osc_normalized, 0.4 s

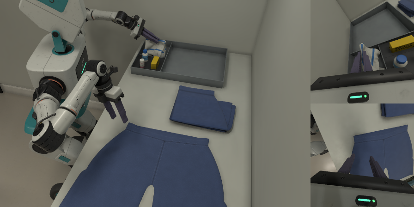R 354 -272 142, 25 -6 -97, 82 -52 25, 59. L 492 438 105, 81 2 -58, -20 -93 -32, 8. Base. Camera 540 -1089 1009, -3 72 -69, 100 4 1

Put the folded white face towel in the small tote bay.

[0.000, 0.000, 0.000, 0.000, 0.000, 0.000, 0.07, 0.023, 0.095, -0.101, -0.056, 0.010, -0.002, 0.90, 0.000, 0.000, 0.000]
